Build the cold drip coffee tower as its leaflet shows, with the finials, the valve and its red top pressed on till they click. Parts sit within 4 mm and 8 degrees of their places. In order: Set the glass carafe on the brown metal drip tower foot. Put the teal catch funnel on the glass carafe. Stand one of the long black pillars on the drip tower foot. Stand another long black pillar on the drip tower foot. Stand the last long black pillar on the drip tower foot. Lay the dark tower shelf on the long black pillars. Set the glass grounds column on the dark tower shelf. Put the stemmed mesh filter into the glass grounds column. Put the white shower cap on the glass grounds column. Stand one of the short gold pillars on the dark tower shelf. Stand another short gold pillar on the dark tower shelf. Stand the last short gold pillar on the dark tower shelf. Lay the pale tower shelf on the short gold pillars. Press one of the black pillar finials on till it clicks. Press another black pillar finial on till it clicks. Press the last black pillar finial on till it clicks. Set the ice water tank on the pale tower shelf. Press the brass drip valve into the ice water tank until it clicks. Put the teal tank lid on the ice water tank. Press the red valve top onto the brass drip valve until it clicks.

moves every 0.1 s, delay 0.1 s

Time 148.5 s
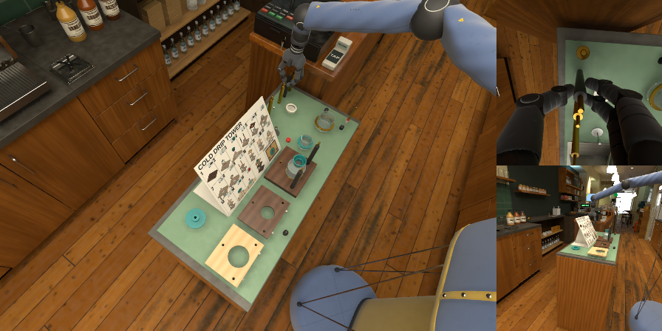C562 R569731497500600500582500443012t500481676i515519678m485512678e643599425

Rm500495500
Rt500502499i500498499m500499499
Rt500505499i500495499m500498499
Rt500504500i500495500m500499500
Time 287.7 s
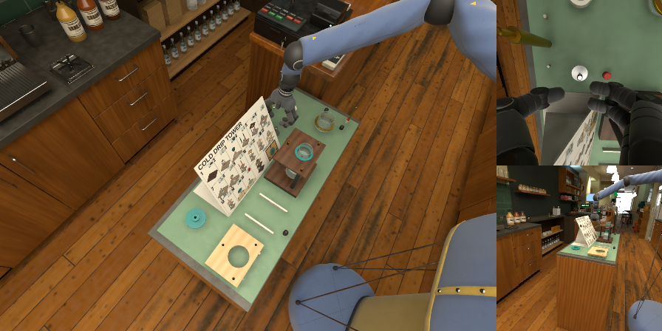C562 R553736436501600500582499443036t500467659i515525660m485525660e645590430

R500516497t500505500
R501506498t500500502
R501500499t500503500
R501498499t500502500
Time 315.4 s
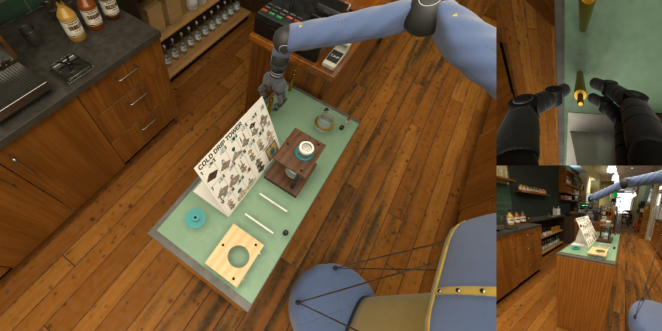C562 R545736463500600500582500443032t500473676i515527678m485527678e636598426

Rt500499500i500501500m500501500
R500498498t500503500i500498500m500498500
Rt500504500i500496500m500496500
hold
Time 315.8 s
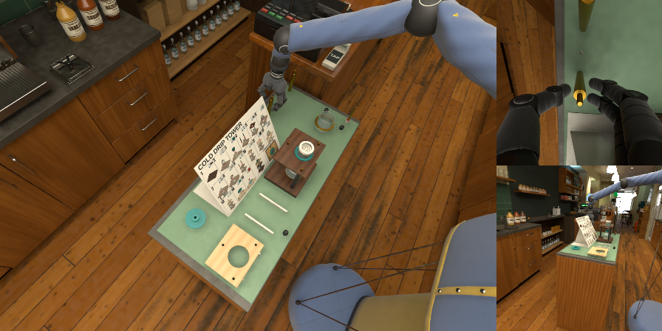C562 R545736463500600501582501443029t500474676i515526678m485525678e636598426

Rt500504500i500496500m500496500
Rt500504500i500496500m500496500
Ri500496500m500496500
Rt500504500i500496500m500496500
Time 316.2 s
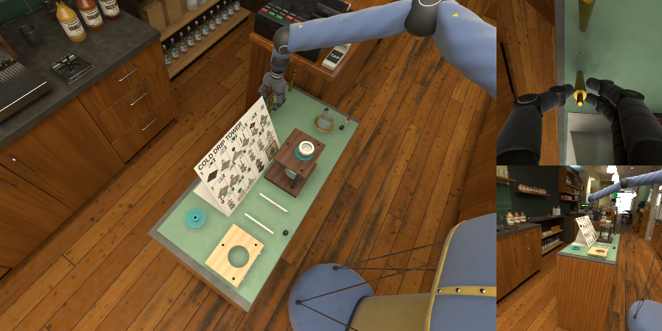C562 R545736463500600501582501443018t500480676i515520678m485520678e636598426

Ri500496500m500496500
Rt500504500i500496500m500496500
Rt500499500i500501500m500496500
Ri500501500m500496500
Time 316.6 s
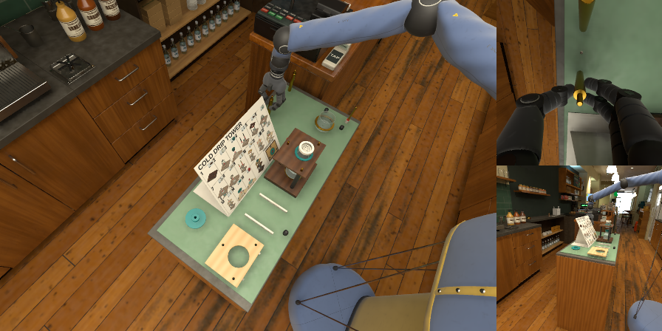C562 R545736463500600501582501443012t500482676i515518678m485516678e636598426

Rt500498500m500496500
Rm500496500
Rm500495500
Rm500495500
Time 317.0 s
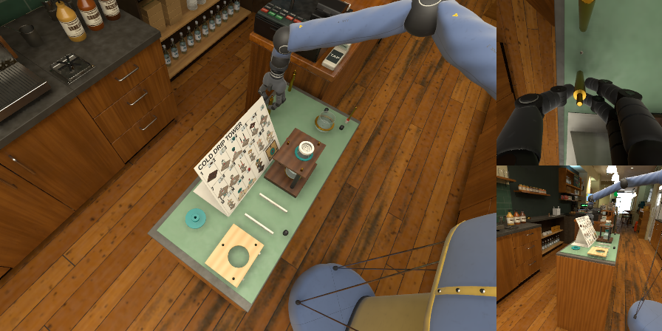C562 R545736463500600501582501443012t500481676i515519678m485511678e636598426

Rt500501500i500499500m500500499
Rt500504499i500496499m500499499
Rt500504500i500495500m500498500
Rt500501500i500499500
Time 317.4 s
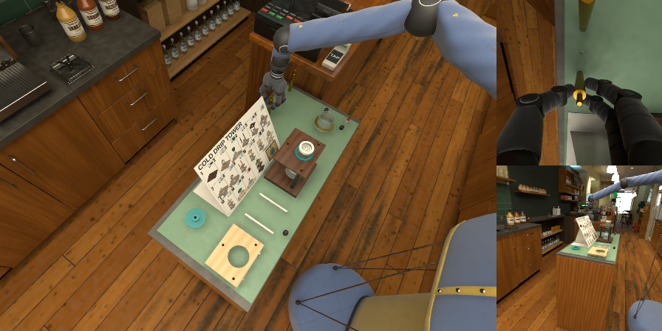C562 R545736463500600501582501443009t500482676i515518678m485509677e636598426

Rt500501499i500498499m500501500
Rt500504498i500496498m500499499
hold
Ri500495499
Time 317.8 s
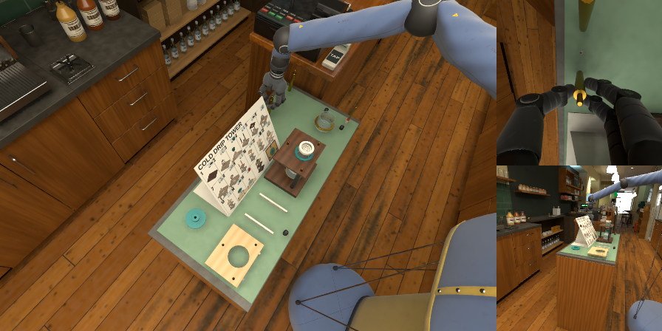C562 R545736463500600501582501443007t500483676i515517678m485507677e636598426

R501498499t500504499
Rm500499500
Ri500495498
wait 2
R500491498
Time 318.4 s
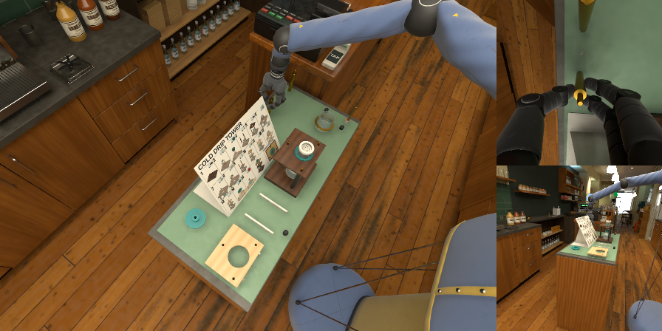C562 R545736463500600501582501443006t500483676i515517678m485506677e636598426

R501483498
R501480499
R501482498
R500488498
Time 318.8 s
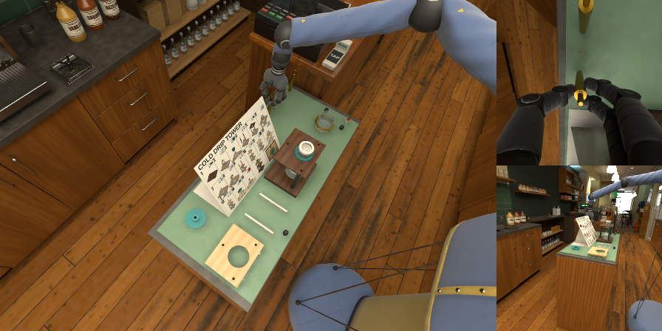C562 R546730463499600501582501443006t500483676i515517678m485506677e638595427

R500495499
hold
hold
R501488498
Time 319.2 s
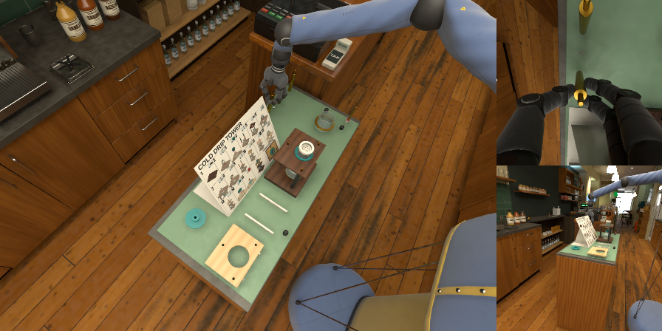C562 R545729463500600501582501443006t500483676i515517678m485506677e638593427

R501476496
R502466490
R504460483
R505461473500500499500e508479502
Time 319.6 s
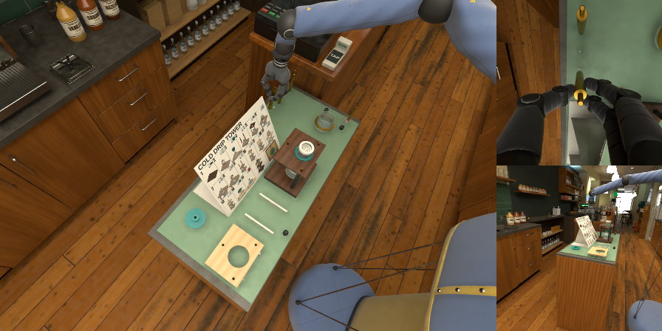C562 R546720461499600501582501442006t500483676i515517678m485506677e641588428

R507466463e509482502
R508472457e510486502
R510476455
R509476454
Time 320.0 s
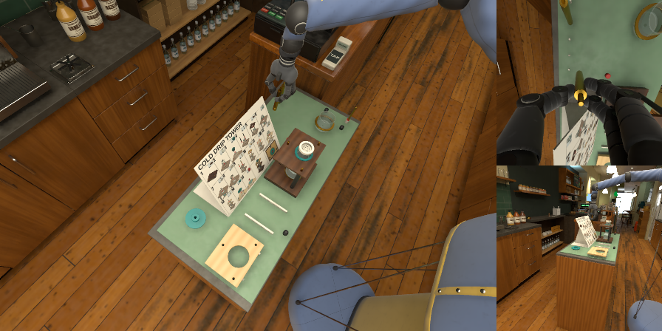C562 R549704444499600502582501442006t500483676i515517678m485506677e649579430

R509477454
R509477453
R510477453
R509477453e497480496
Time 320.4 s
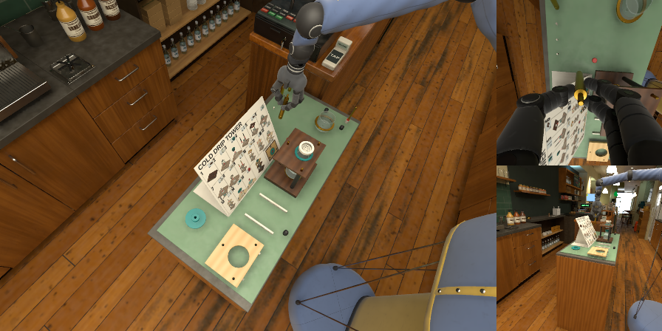C562 R552695425499600502582501442006t500483676i515517678m485506677e654574431

R509477453499500498500e494472494
R509476453e495479495
R509477453e495488496
R509477453e494480494
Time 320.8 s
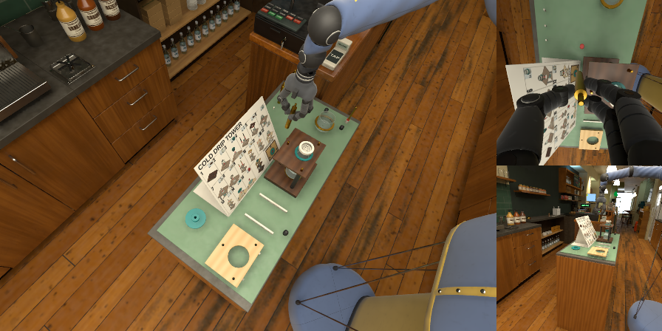C562 R556685404500600502582501442006t500483676i515517678m485506677e654564429

R510477453e492472491
R510477453e491477491
R509477452e492485493
R509477453e490485492
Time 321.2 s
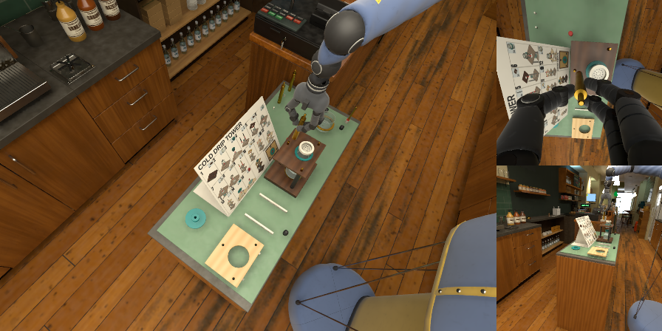C562 R559675384500600502582501442006t500483676i515517678m485506677e651554426

R509479453e486473486
R509489453500500499500e483476486
R509499453e480493490
R507517465499500499500e481510496
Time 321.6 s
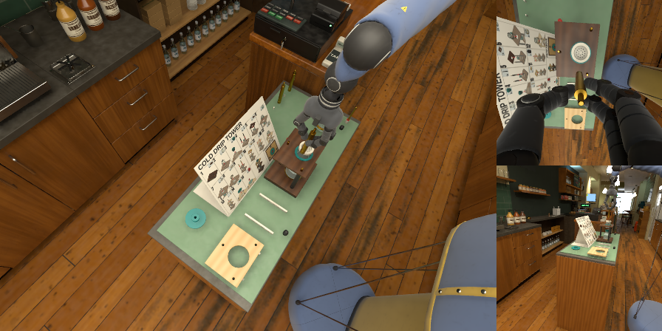C562 R563669364501600502582501442006t500483676i515517678m485506677e645543420

R504530481e485518501
R502528492
R501520497
R501509498
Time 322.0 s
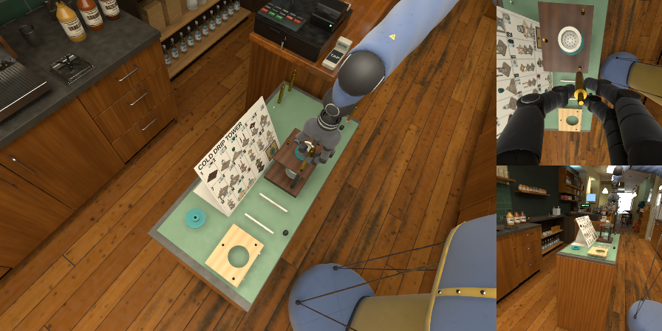C562 R564680357502600501582499442006t500483676i515517678m485506677e637548419

hold
hold
hold
R502501502
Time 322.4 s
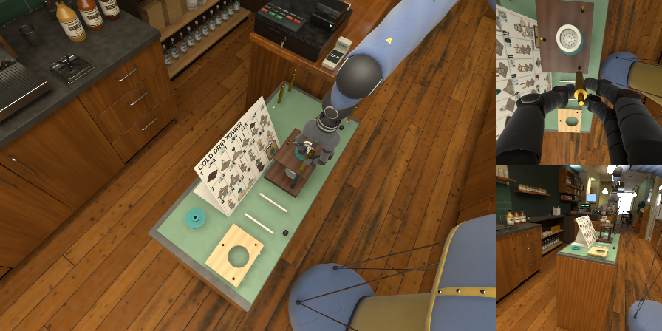C562 R564682357501600501582500442006t500483676i515517678m485506677e636550420

R505505506
R505506505
R503505501
hold
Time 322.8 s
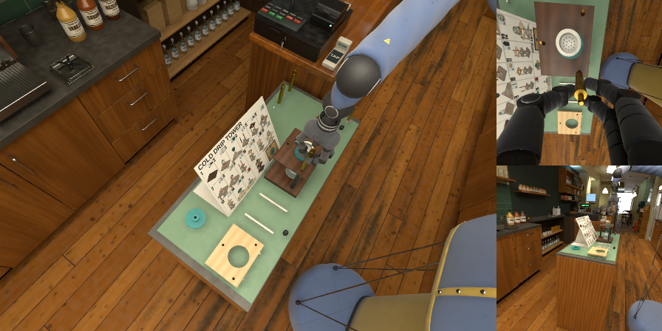C562 R566684359501600501582499442006t500483676i515517678m485506677e638552421

hold
hold
hold
hold
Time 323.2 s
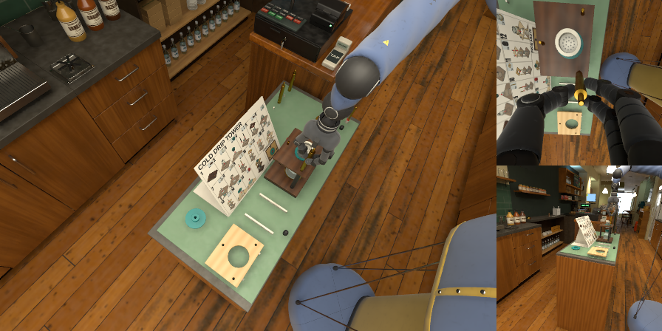C562 R566685359501600501582499442006t500483676i515517678m485506677e638552421

R501499499
R501499499
hold
hold
hold
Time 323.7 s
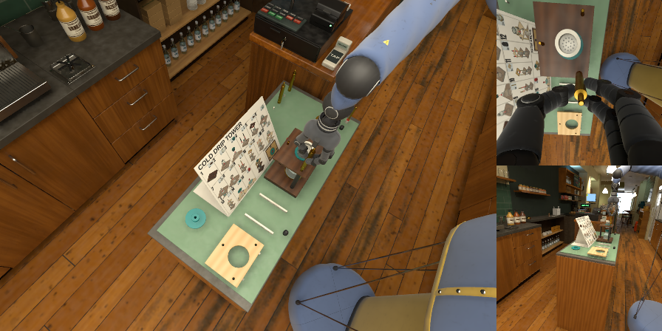C562 R566685359501600501582499442006t500483676i515517678m485506677e638553421

R500502499
R500506499
R501507498
R501506498
R500507498
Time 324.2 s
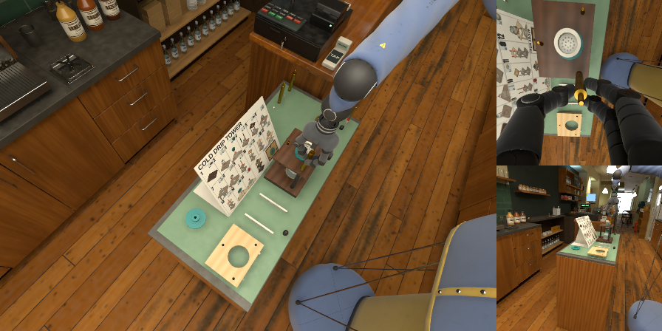C562 R566687359501600501582499442006t500483676i515517678m485506677e637554422

R500506498
R501503498
hold
hold
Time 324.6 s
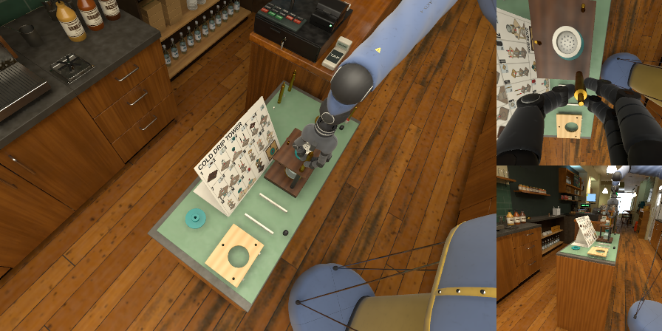C562 R566690359501600501582499442006t500483676i515517678m485506677e637556422

Rt500502500i500497499
R500499498t500499500i500499500
Rt500498500i500502500m500502500
Rt500497500i500503500m500503500
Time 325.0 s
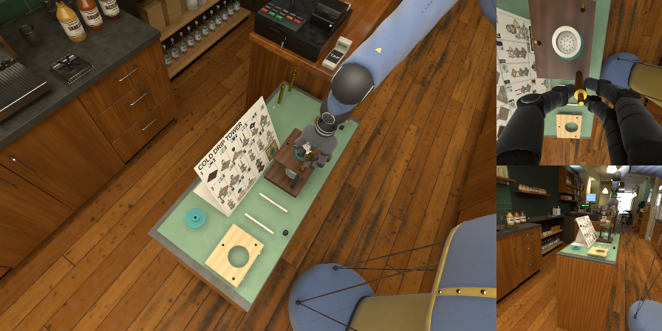C562 R566690359501600501582500442007t500482676i515517678m485506677e637556422

Rt500496500i500504500m500505500
Rt500492500i500508500m500513501
Rt500489500i500510500m500519501
Rt500492500i500507500
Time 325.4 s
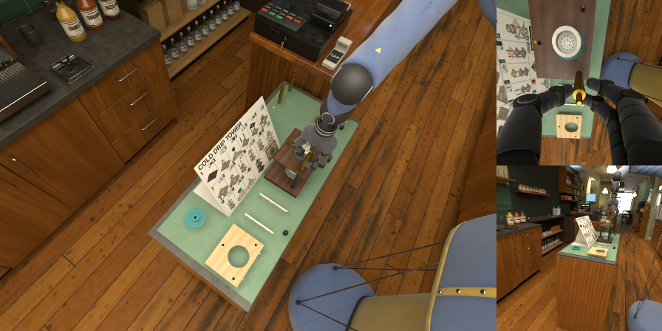C562 R566690359501600501582499442020t500476676i515523678m485514677e636556422

Rm500511500
R500498499m500505500
R500491499
R501482498e506488499
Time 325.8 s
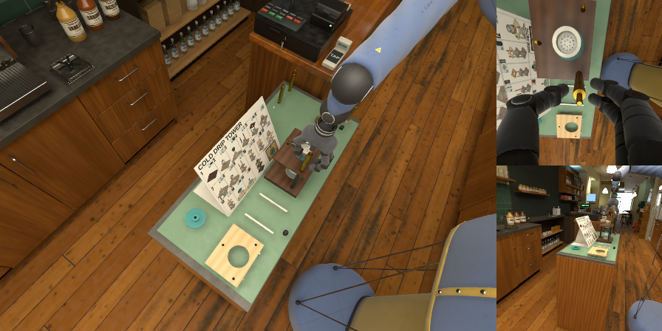C562 R566690359501600501582499442036t500470676i515528678m485528678e637556422

R501470499e510481498
R500459501e515477498
R500457510e522480501
R498459522e527482503
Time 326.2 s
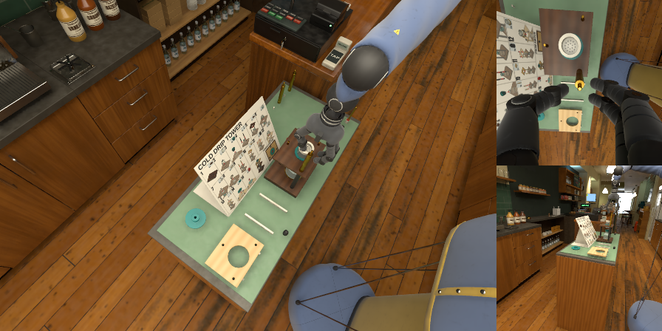C562 R566676360501600501582500442036t500470676i515528678m485528678e641548421

R498476535e527492506
R497494545e525503509
R497509547e520512510
R497515547t500499500i500501500m500501500e517515510
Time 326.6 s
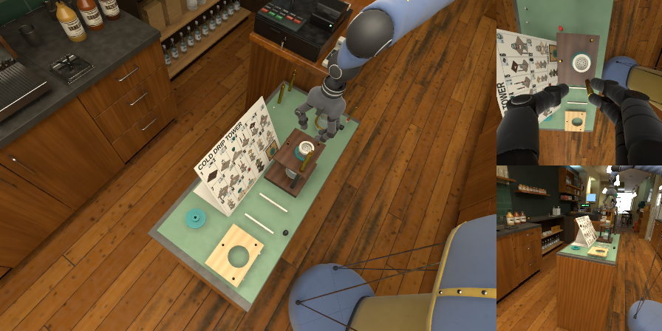C562 R565668378501600500582499442036t500470676i515528678m485528678e652543423

R497518545e514515509
R497518544e513516509
R498518544501500501500e512516508
R498518545t500499500i500501500m500501500e510515507
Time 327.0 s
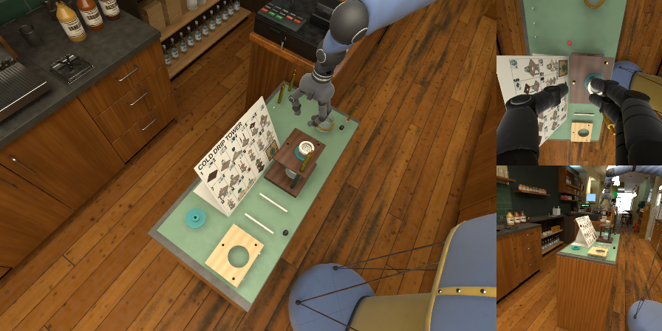C562 R564677399502600500582499442037t500469676i515529678m485529678e659550427

R499519545e507515506
R498519545e504515505
R497519546e501515504
R497518545501500501500e502519505
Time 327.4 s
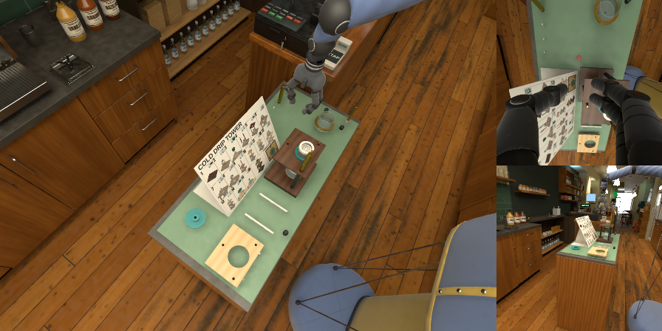C562 R564686420501600500582499442039t500468676i515530678m485530678e662555429

R498518545e500521505
R498518545e499524505
R497518545501500501500e499531506
R497519545t500499500i500501500m500501500
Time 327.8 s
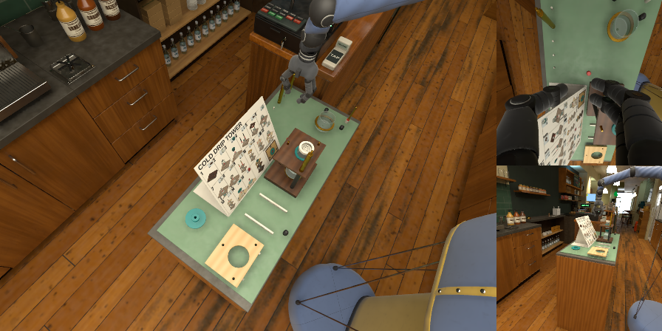C562 R563695441501600499582499443039t500468676i515530678m485530678e662563431

R498519545
R498518544
R497517544
R496517545e483527499
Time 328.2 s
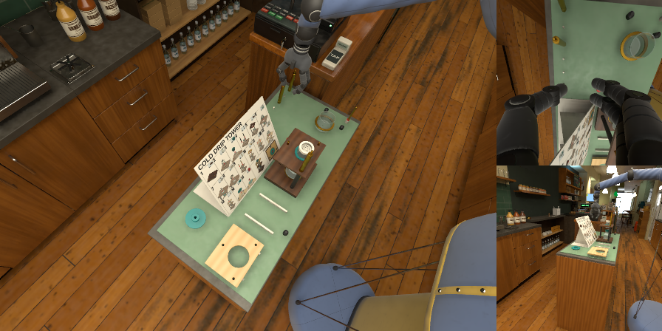C562 R563704462501600499582499443041t500468676i515531678m485531678e659572432

R497517543501500501500e481528498
R498517539e478524496
R498512530
R499507520
